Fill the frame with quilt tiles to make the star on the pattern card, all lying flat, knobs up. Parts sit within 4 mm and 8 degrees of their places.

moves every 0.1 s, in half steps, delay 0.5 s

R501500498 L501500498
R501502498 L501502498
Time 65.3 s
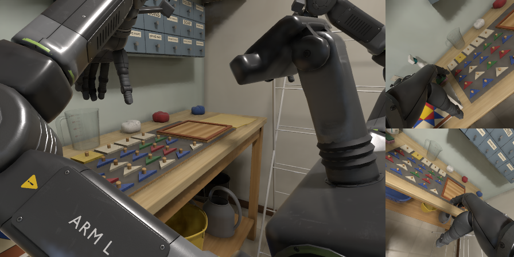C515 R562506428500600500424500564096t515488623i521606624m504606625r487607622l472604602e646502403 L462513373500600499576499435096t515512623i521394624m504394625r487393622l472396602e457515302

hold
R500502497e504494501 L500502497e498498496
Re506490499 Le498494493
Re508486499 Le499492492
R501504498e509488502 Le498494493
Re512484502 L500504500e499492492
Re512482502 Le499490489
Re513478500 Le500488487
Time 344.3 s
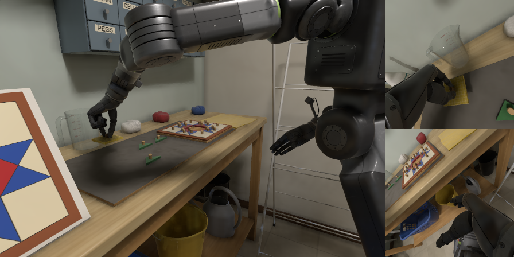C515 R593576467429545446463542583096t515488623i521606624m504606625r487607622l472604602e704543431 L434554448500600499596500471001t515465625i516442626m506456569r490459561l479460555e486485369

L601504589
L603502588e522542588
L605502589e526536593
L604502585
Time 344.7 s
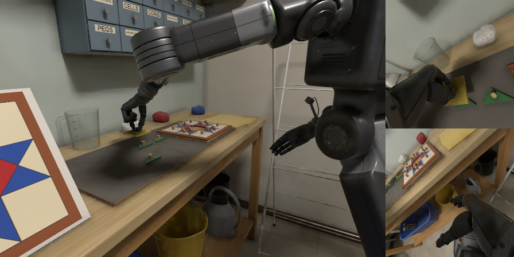C515 R593576467429545446463542583096t515488623i521606624m504606625r487607622l472604602e704543431 L456553467500600499596500471001t515465625i516442626m506456569r490459561l479460555e487495381

L604504585
L603502588
L597504584
L587506575e550512584
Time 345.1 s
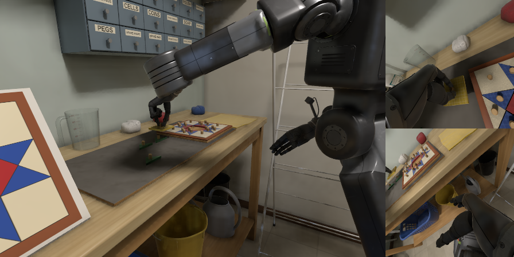C515 R593576467429545446463542583096t515488623i521606624m504606625r487607622l472604602e704542431 L477553485500600499596500471001t515465625i516442626m506456569r490459561l479460555e491504399

L565514555t502494499m500500499
L540526534
L519534517
L507530506
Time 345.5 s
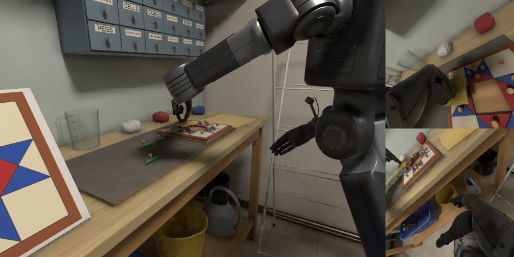C515 R593576468429545446463542583096t515488623i521606624m504606625r487607622l472604602e704543431 L497554503500600499596499471001t515465625i516442626m506456569r490459561l479460555e501510419

L503518501
L502508499
hold
hold
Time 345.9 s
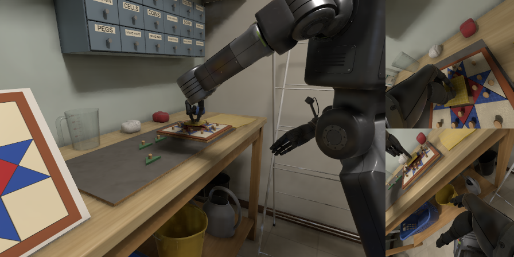C515 R593576468429544446463542583096t515488623i521606624m504606625r487607622l472604602e704543431 L507558511500600499596499471001t516465625i516442626m506456568r490459561l479460555e508512428

hold
hold
L500502500
L497502499
Lt500495498
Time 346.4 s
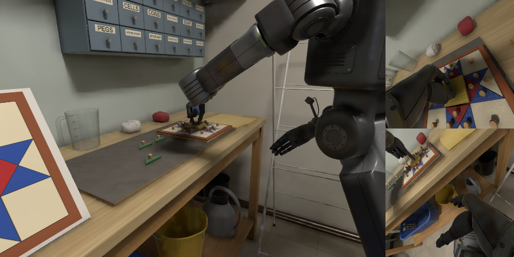C515 R593576468429545446463542583096t515488623i521606624m504606625r487607622l472604602e704543431 L507560511500600499596499471001t516465625i516442626m506456568r490459561l479460555e508513428

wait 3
L504502499500504500500
L506504498500506500500
L504510499
L503512501
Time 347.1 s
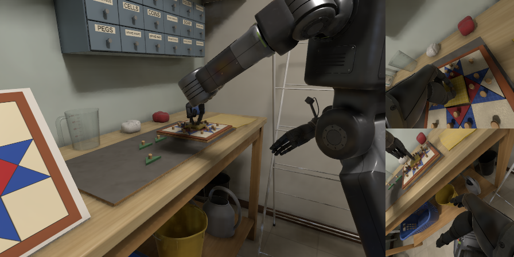C515 R593576468429545446463542583096t515488623i521606624m504606625r487607622l472604602e704543431 L507561511500600499596499471001t516465624i516442626m506456568r490459561l479460555e508513428

L503512501
L500508500
L497506499
hold
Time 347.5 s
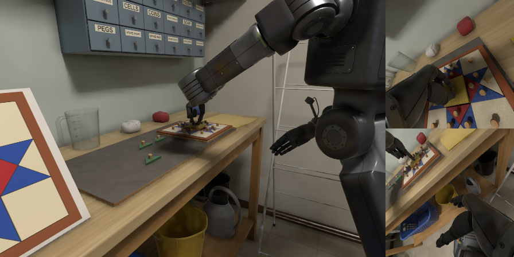C515 R593576468429545446463542583096t515488623i521606624m504606625r487607622l472604602e704543431 L508561511500600499595499469001t516465624i516442626m506456568r490459561l479460555e508513427

L497502497
L497502497
L497504499
hold
